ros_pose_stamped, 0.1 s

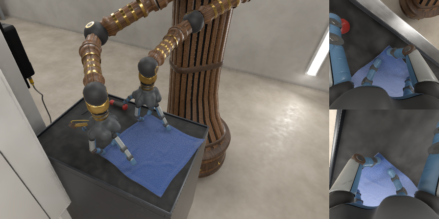R 480 -718 902, 0 0 -100, -54 84 0, 36, tips 0 -27 179, 146 0 157, 0 28 178, -146 0 157. L 346 -513 901, -7 -5 -100, -55 84 0, 28, tips 0 24 177, 134 0 167, 0 -24 178, -136 0 166. Camera 1118 -718 1647, -70 27 -66, 35 94 2
right_pose: {position: {x: 0.4801, y: -0.7180, z: 0.9018}, orientation: {x: 0.284, y: -0.959, z: -0.002, w: 0.001}}
right_gripper: {position: 0.0359}
right_thumb: {thumb_x: 0.0000, thumb_y: -0.0273, thumb_z: 0.1786}
right_index: {index_x: 0.1460, index_y: 0.0000, index_z: 0.1574}
right_middle: {middle_x: 0.0000, middle_y: 0.0282, middle_z: 0.1782}
right_ring: {ring_x: -0.1460, ring_y: 0.0000, ring_z: 0.1575}
left_pose: {position: {x: 0.3459, y: -0.5132, z: 0.9007}, orientation: {x: 0.284, y: -0.958, z: 0.013, w: 0.042}}
left_gripper: {position: 0.0285}
left_thumb: {thumb_x: 0.0000, thumb_y: 0.0239, thumb_z: 0.1772}
left_index: {index_x: 0.1343, index_y: 0.0000, index_z: 0.1667}
left_middle: {middle_x: 0.0003, middle_y: -0.0241, middle_z: 0.1776}
left_ring: {ring_x: -0.1360, ring_y: 0.0000, ring_z: 0.1661}

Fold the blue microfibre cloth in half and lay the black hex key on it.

right_pose: {position: {x: 0.4801, y: -0.7177, z: 0.9000}, orientation: {x: 0.284, y: -0.959, z: -0.002, w: 0.001}}
right_gripper: {position: 0.0400}
right_thumb: {thumb_x: 0.0000, thumb_y: -0.0287, thumb_z: 0.1792}
right_index: {index_x: 0.1461, index_y: 0.0000, index_z: 0.1574}
right_middle: {middle_x: 0.0000, middle_y: 0.0304, middle_z: 0.1789}
right_ring: {ring_x: -0.1461, ring_y: 0.0000, ring_z: 0.1574}
left_pose: {position: {x: 0.3455, y: -0.5127, z: 0.8987}, orientation: {x: 0.284, y: -0.958, z: 0.012, w: 0.043}}
left_gripper: {position: 0.0310}
left_thumb: {thumb_x: 0.0000, thumb_y: 0.0251, thumb_z: 0.1777}
left_index: {index_x: 0.1379, index_y: 0.0000, index_z: 0.1641}
left_middle: {middle_x: 0.0003, middle_y: -0.0247, middle_z: 0.1782}
left_ring: {ring_x: -0.1417, ring_y: 0.0000, ring_z: 0.1614}
